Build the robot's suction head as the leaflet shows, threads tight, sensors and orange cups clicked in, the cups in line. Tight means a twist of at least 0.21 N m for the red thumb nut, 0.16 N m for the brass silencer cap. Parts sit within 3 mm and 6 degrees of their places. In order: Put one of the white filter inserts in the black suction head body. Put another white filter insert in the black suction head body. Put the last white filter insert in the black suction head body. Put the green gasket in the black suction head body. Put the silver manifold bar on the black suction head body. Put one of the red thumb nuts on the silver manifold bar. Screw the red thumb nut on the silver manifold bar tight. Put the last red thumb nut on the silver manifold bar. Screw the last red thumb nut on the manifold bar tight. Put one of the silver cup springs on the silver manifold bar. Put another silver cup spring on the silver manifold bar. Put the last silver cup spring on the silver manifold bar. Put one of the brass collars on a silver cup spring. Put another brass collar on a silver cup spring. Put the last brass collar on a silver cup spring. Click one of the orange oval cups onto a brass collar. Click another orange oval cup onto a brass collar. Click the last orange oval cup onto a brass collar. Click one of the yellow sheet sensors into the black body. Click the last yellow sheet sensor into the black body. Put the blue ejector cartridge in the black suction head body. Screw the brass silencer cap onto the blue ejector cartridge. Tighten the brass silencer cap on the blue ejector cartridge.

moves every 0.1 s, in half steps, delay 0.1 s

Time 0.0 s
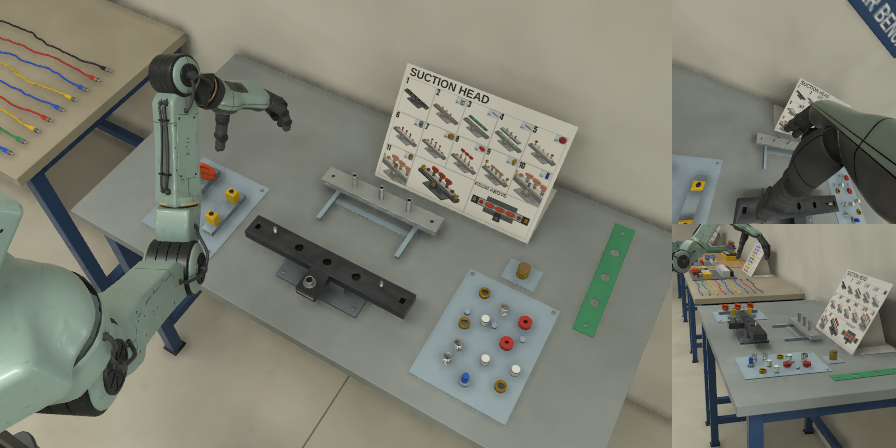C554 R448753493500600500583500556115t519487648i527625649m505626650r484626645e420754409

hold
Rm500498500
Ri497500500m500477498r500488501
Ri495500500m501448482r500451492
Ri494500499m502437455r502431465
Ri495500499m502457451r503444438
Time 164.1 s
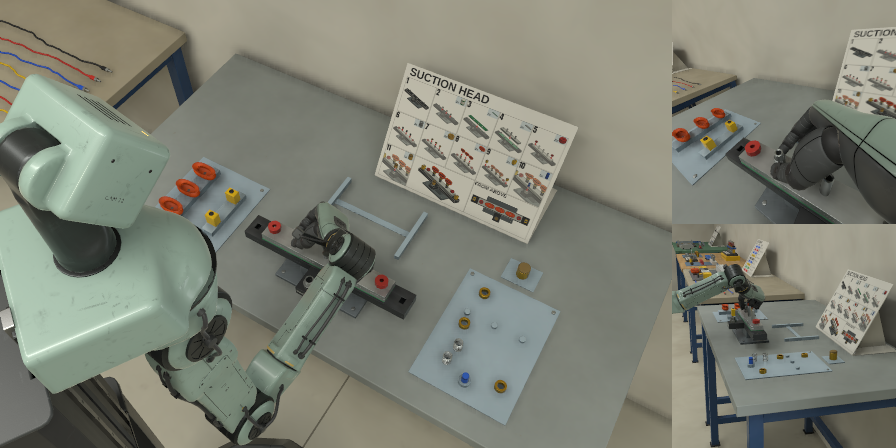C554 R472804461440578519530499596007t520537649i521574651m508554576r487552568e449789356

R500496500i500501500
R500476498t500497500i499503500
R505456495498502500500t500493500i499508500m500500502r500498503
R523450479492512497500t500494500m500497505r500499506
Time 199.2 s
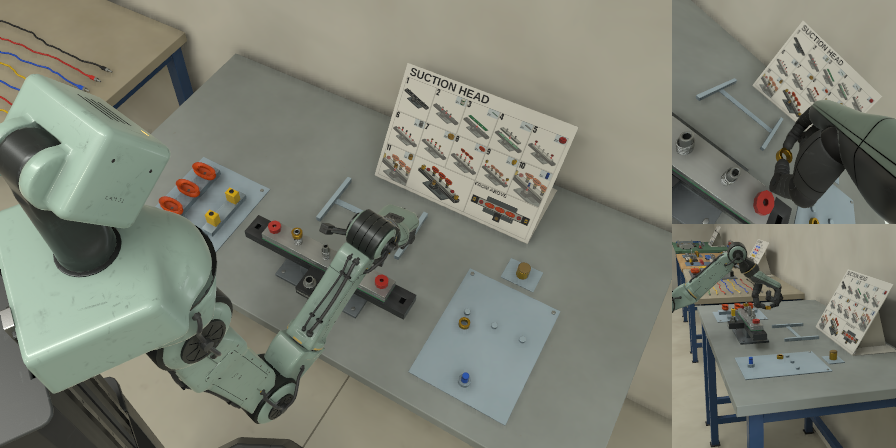C554 R516797446501600500547499589009t523536628i524574631m508554576r487551568e459787365

R403494515500506502500
R411498514500506502500
R426500512500506502500
R438504510500504502500
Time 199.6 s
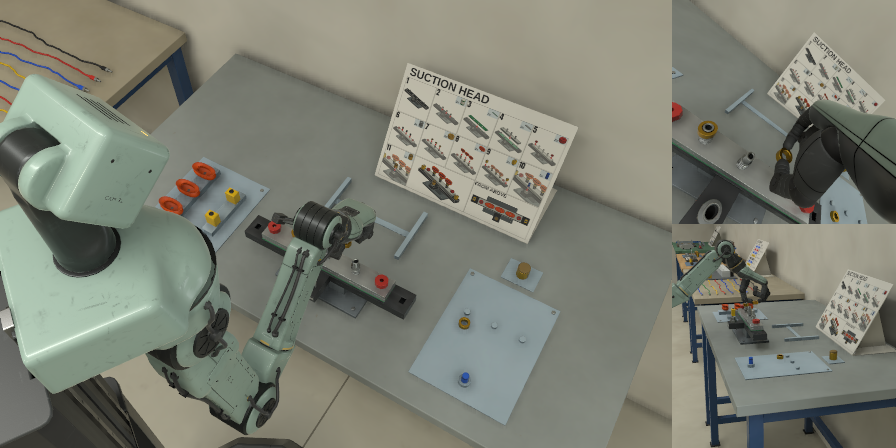C554 R496796449501600500552500586009t523536628i524574631m508554576r487551568e451788360

R455504508
R471506506
R486504502500500502500
hold
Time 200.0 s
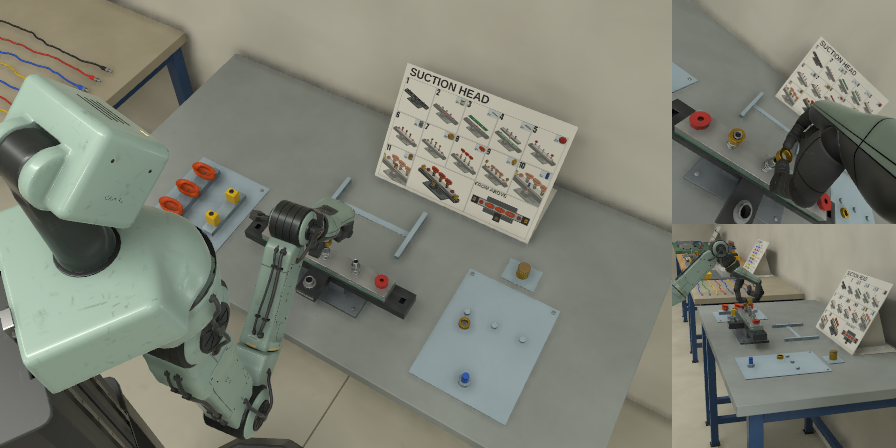C554 R487797451501600500553500585009t523536628i524574631m508554576r487551568e448789358

hold
hold
R500510502
R500520502
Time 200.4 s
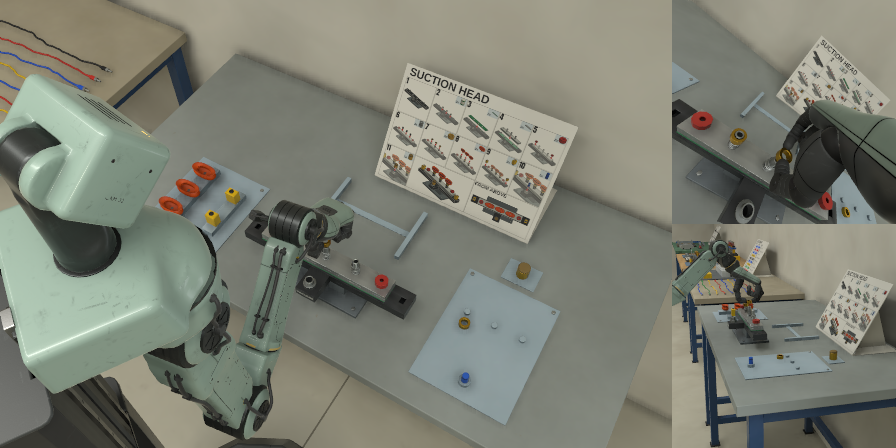C554 R487797451500600500553500585009t523536628i524574631m508554576r487551568e448789358

R500524500
R502522500
R500520500
R500514500
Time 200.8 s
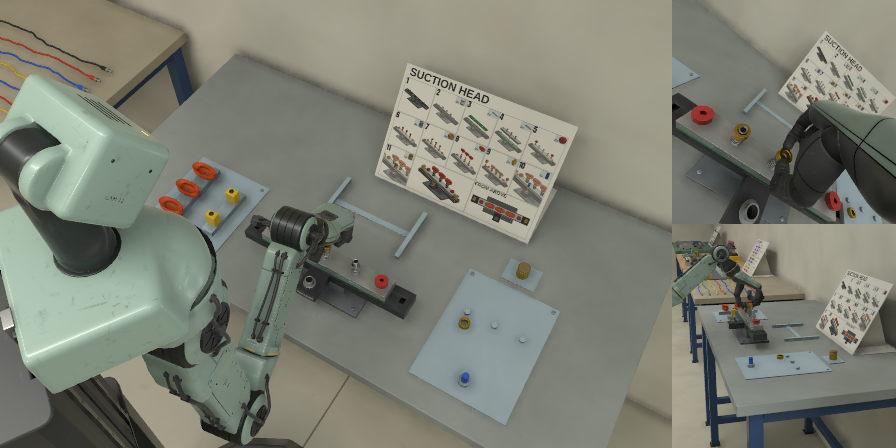C554 R487802451500600500553500585009t523536628i524574631m508554576r487551568e447789355

R500506500
hold
hold
Rt500503499i500496498
R500498500t500500499i500499500
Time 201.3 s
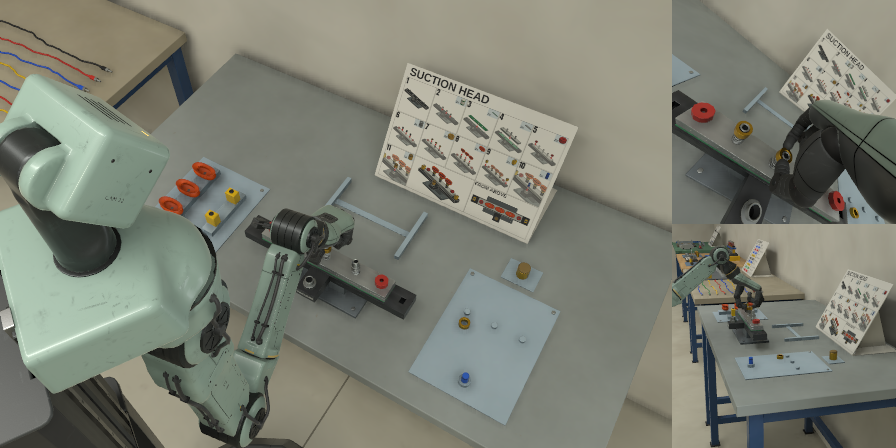C554 R487803451500600500553500585009t523536629i524574631m508554576r487551568e446789354

Rt500499500i500501500
Rt500499500
Rt500499500i500501499
R502496500t500499500
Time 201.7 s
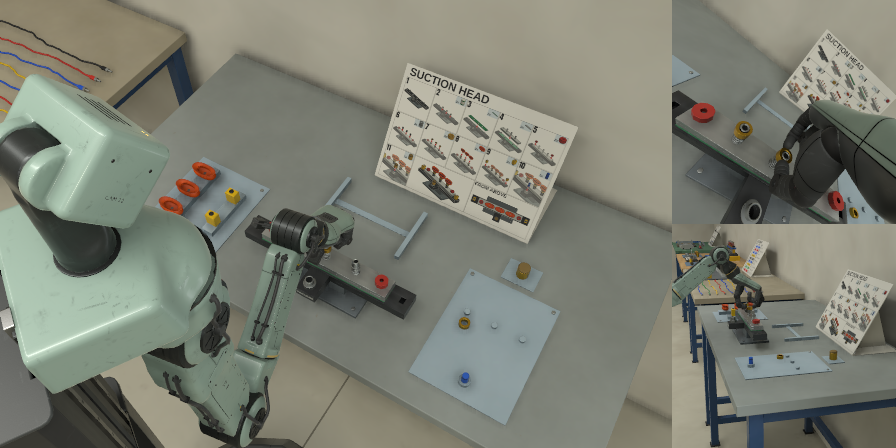C554 R487803451500600500553500585011t522534629i523576631m508554576r487551568e446789354

R506480497500502500500t500495500i499505500m500500501r500500501
R517466492500506500500t500493501i499508500m500499506r500498505
R543470478500514500500t500496500m500498509r500497508
R569482465500520500500i500503500m500499509r500498508
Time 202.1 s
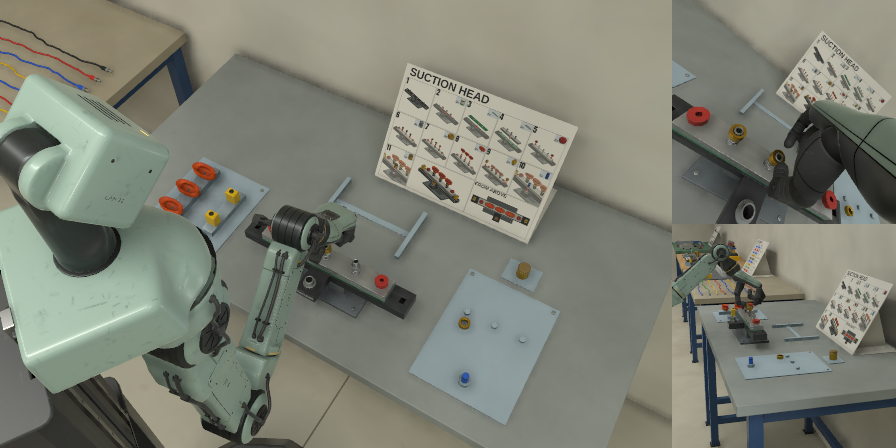C554 R490798450500600500556500583020t522528629i523582631m508553580r487550571e448789357

R586492459500524500500m500500506r500499506
R595500456498526500500m500500504
R595506454498526500500r500500502
R595510454498528498500
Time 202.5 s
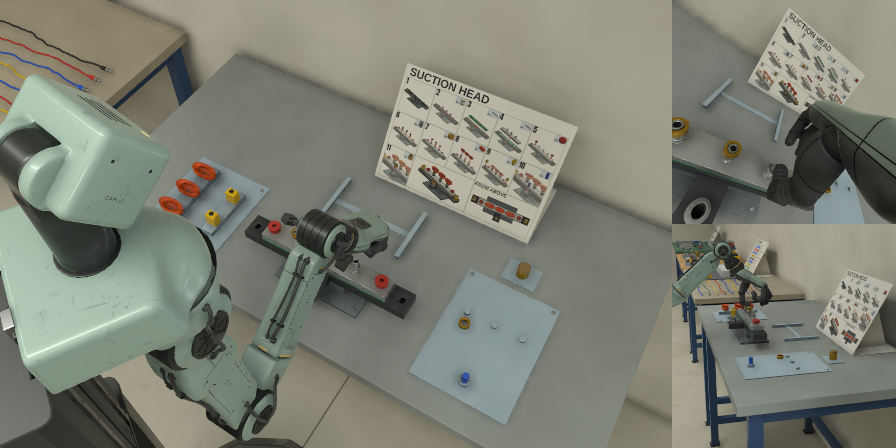C554 R507797442499600500568500573021t522528629i523584631m508552588r487548579e450789358

R595516454498528498500m500500501
R595518454500528498500
R593524456500528498500
R591528456498526498500
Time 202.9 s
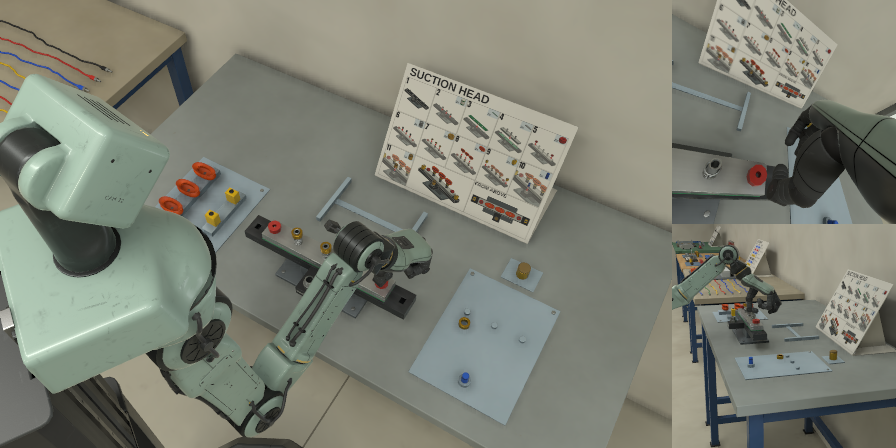C554 R528800432499600501582500557021t522528629i523584631m508552590r487548579e454788359

R590534458498526498500
R586540459498528498500
R578544462498526498500
R567546469500522498500
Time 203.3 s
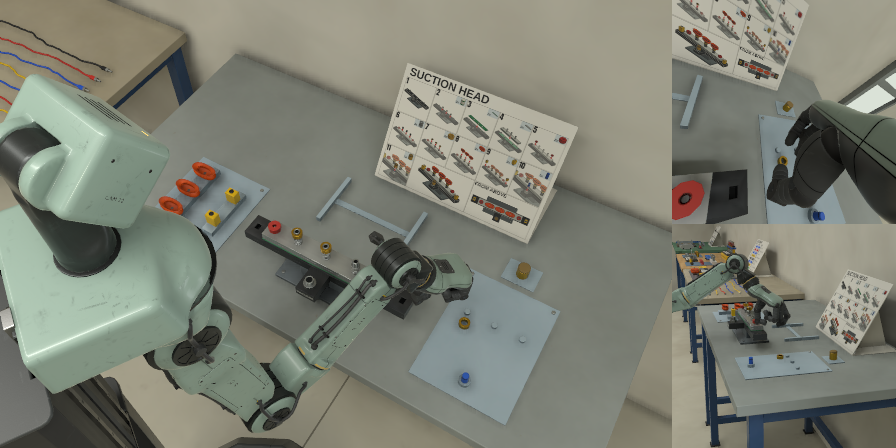C554 R548807422499600500592501540021t522528629i523584631m508552590r487548579e460787361

R552546475500520498500
R539542481499516496500
R526534489499510496500
R515528494500506498500
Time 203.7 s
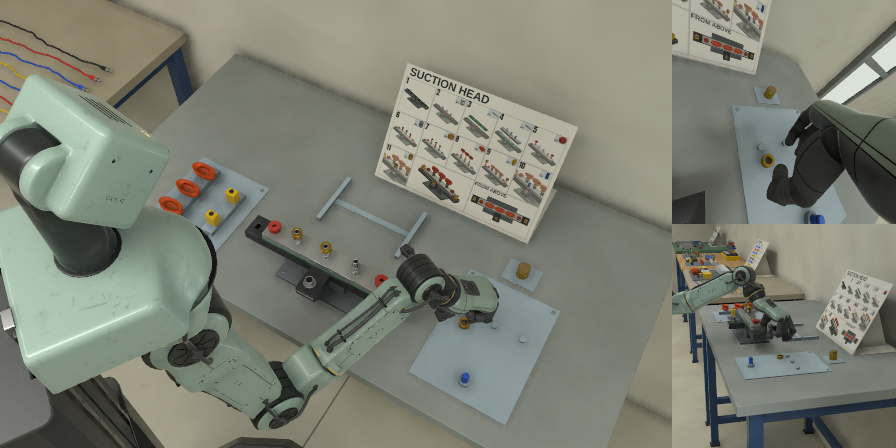C554 R560818416499600500597501525021t522528629i523584631m508552590r487548579e463787361

R506516497
hold
hold
hold
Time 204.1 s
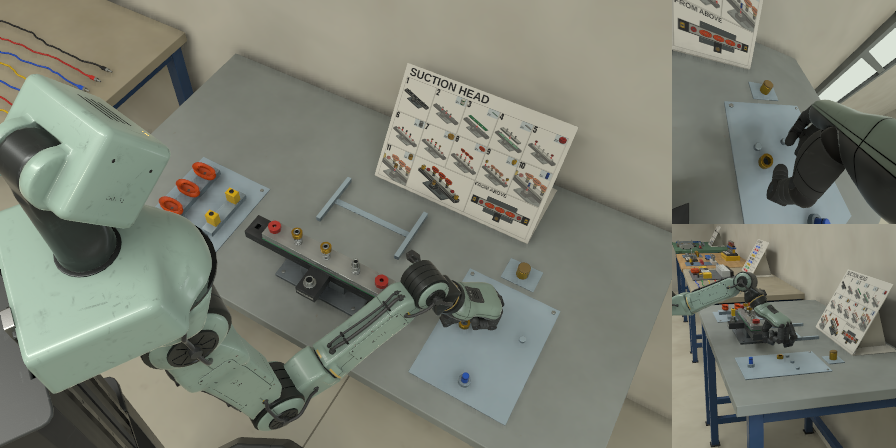C554 R562820416500600500597500523021t522528629i523584631m508552590r487548579e463787361

R497518508
R496536514
R496542512
R499538508
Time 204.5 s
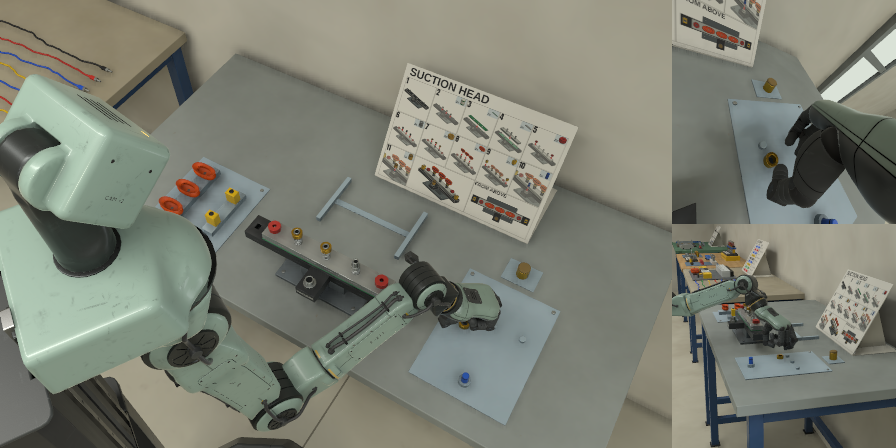C554 R561824417500600500597500523021t522528629i523584631m508552590r487548579e462787361

R499532504
R500524500t500502500i500498500
R500514500t500505500i500495500
R500506500i500495500
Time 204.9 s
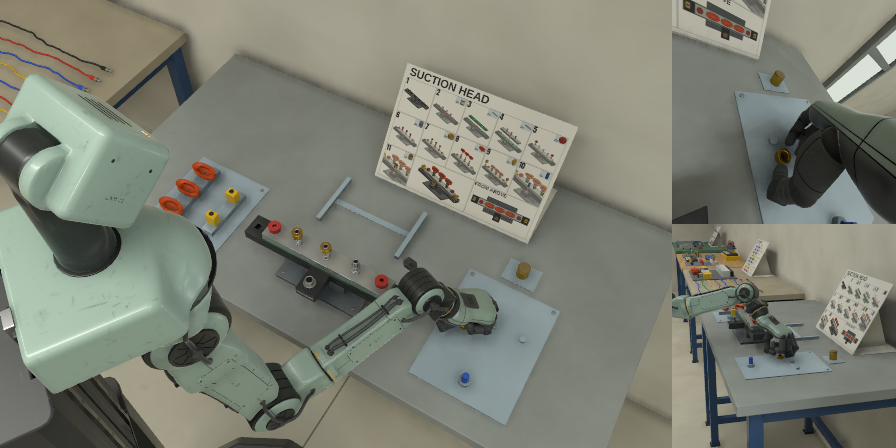C554 R561832418500600500597500523019t522529629i523583631m508552590r487548579e461787361

Ri501495500
Rt500502500i501495500
Ri501495500
Rt500502500i501495500
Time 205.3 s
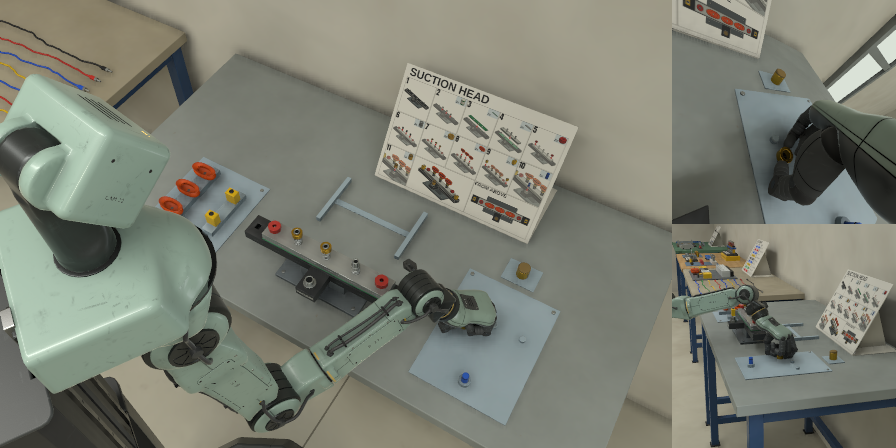C554 R561833418500600500597500523012t522534629i524577631m508552590r487548579e461787361

Rt500500499i500499499
Rt500502498i500498498m500500498r500500498
Rt500505498i500496497m500499496r500500496
hold
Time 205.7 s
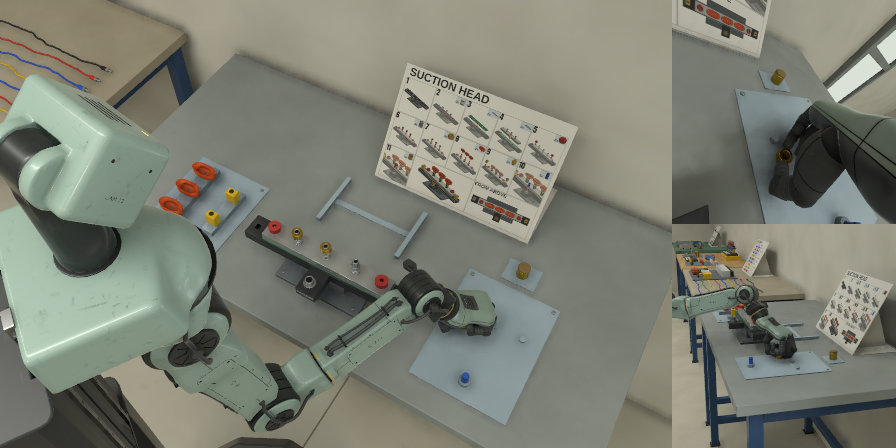C554 R561832418500600500597500523010t522534628i524575630m508552589r487548579e461787361

R500496500t501505499i501494498m500500496r500500496
R500478500t501505498i501493498m500500496r500500497
R498456500m500500496r500500497
R489434505500490500500t500506498m500500496r500501497
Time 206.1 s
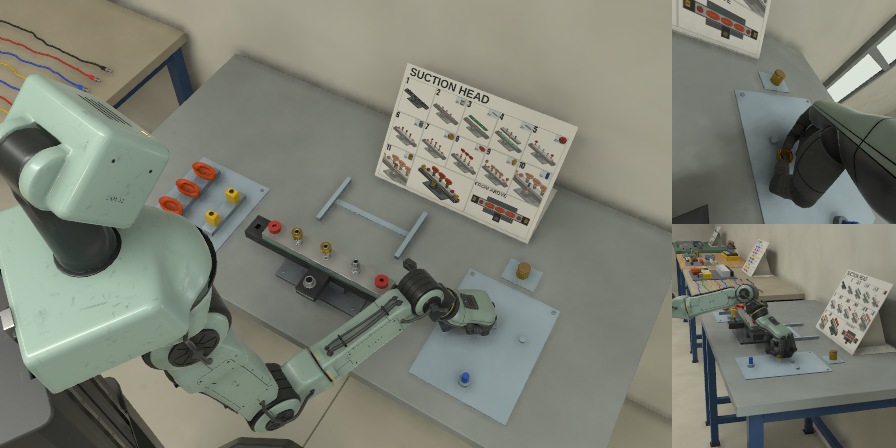C554 R561831418500600500597500523008t523535628i524574630m508552584r487548574e461787361

R476420511500480500500i501493497m500500496r500501497
R457420518500472500500m500500496r500501497
R436428526498468502500
R423438530500468502500m500501498r500501498
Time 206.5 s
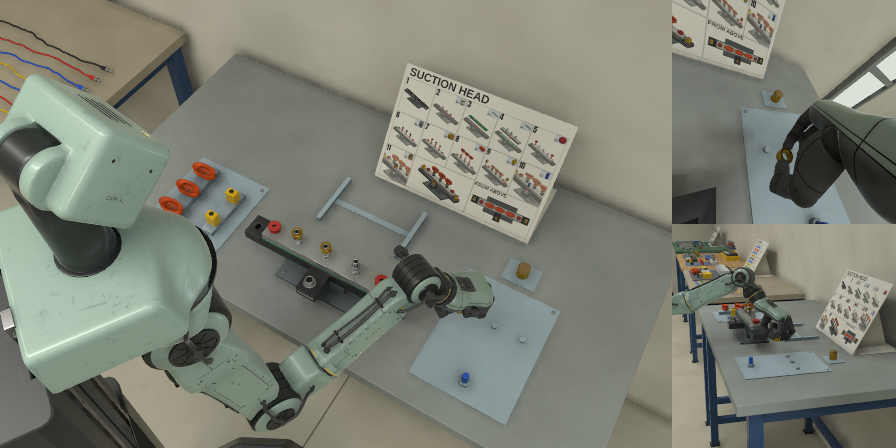C554 R556815420501600501593499536008t522536629i524574631m508552578r487549570e461787361

R415450533500468502500
R410458536500466502500
R408464538500466502500m500502499r500501499
R406472538500466502500
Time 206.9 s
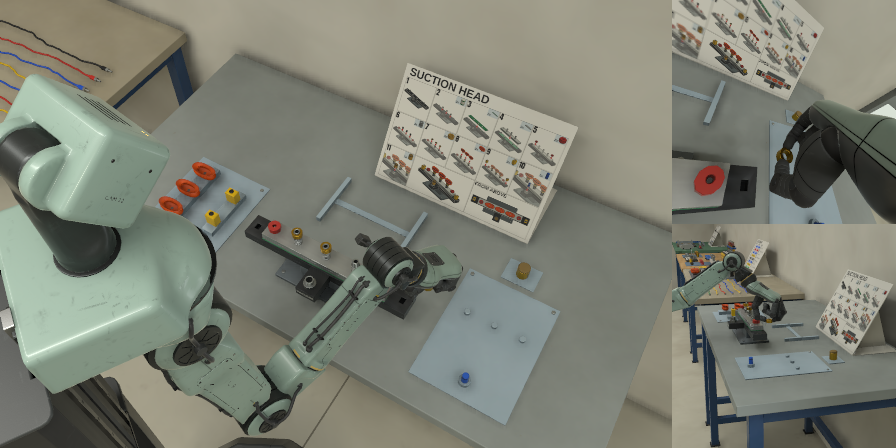C554 R538803427501600500582499557009t522536629i524574631m508553576r487550568e457788360

R406476538499468504500
R411482534499470504500
R419488534502472502500
R432494529502476502500
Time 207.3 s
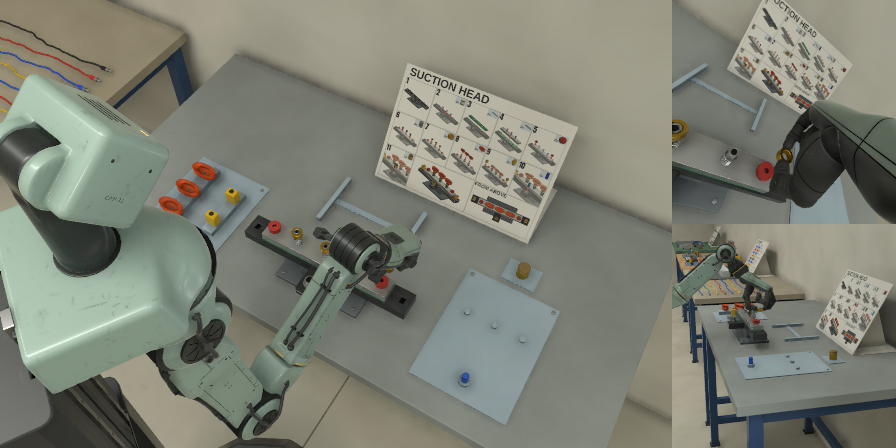C554 R517797435501600499566500575009t522536629i524574631m508554576r487551567e452789358

R444500523500480502500
R457502517500486502500
R470504510502492502500
R485504506
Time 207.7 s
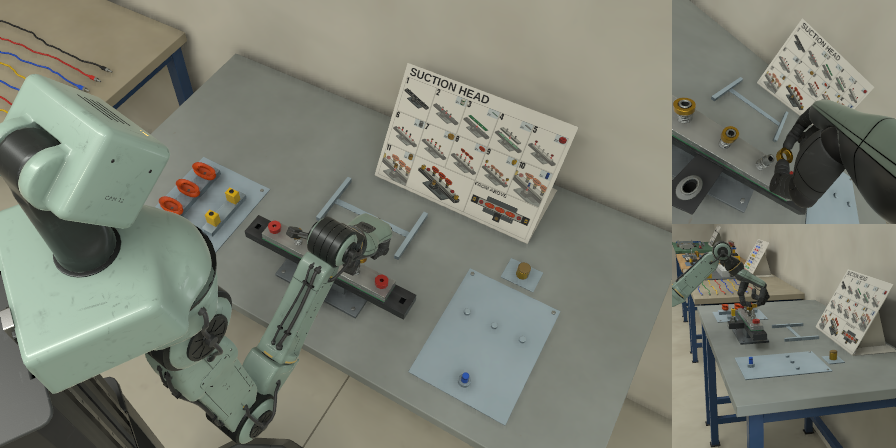C554 R504797440501600500554500584009t522536629i524574631m508554576r487551567e449789356

hold
R500500500500500502500
hold
hold
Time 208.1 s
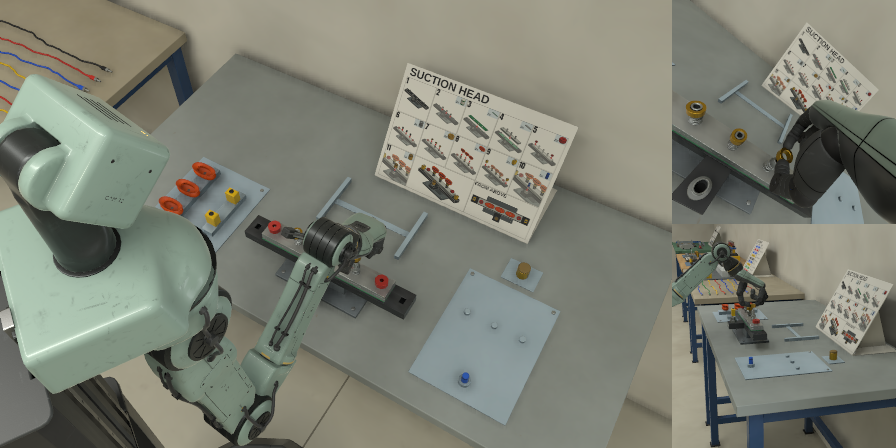C554 R503797441500600500553500585009t522536629i524574631m508554576r487551567e449789356

R500510500
R500520498
R500524498
R500522500
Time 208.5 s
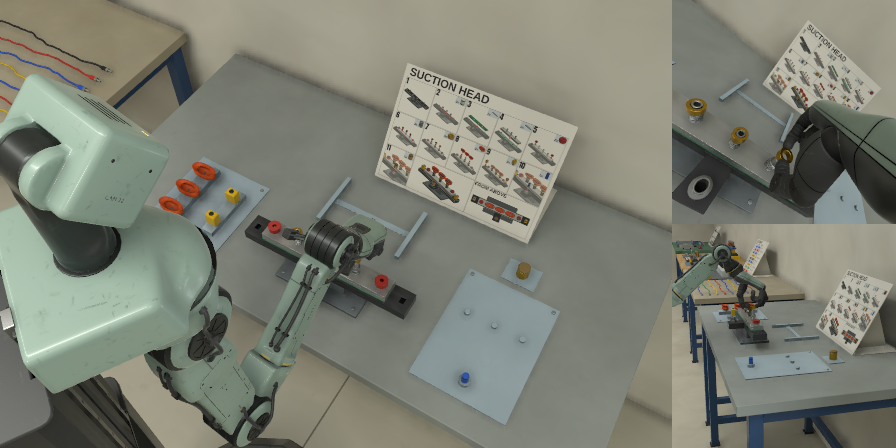C554 R503799441500600500553500585009t522536629i524574631m508554576r487551567e448789355

R500518500
R500514500
R500508500
hold
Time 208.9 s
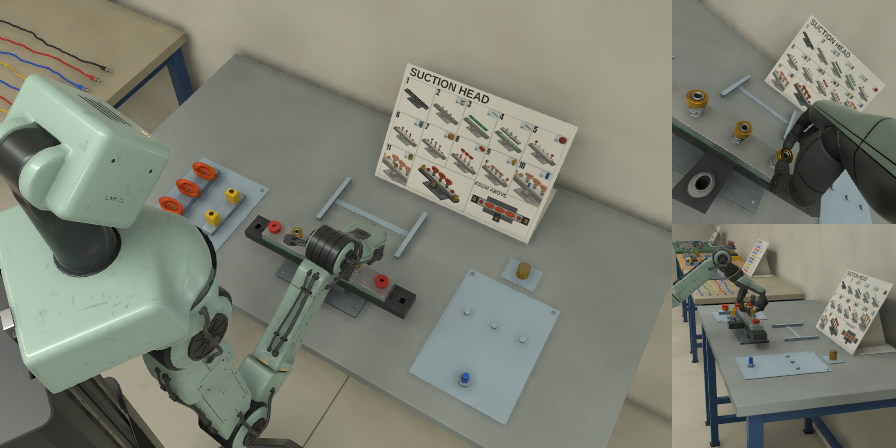C554 R503803441500600500553500585009t522536629i524574631m508554576r487551567e447789353

hold
R500498500t500504498i501494498
Rt500501499i500498499
R500498500t500499500i500501500
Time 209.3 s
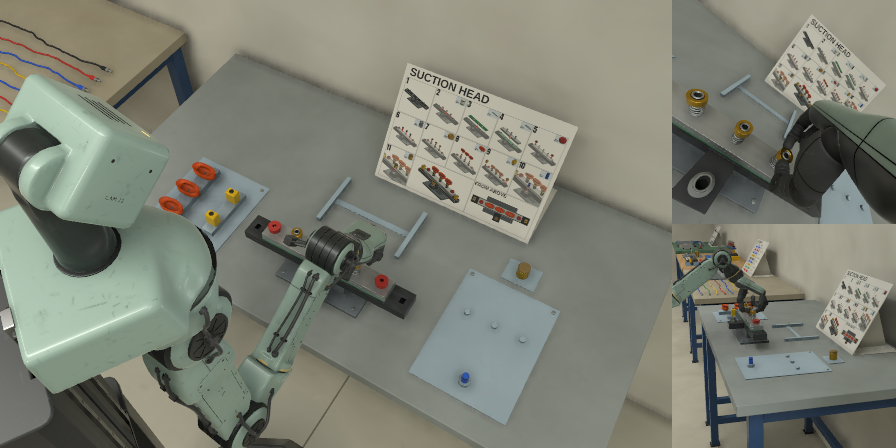C554 R503804441500600500553500585010t522536629i524574631m508554576r487551567e447789353

hold
Rt500499500
R500498500t500499500i500501500
R500490500t500496500i500503499
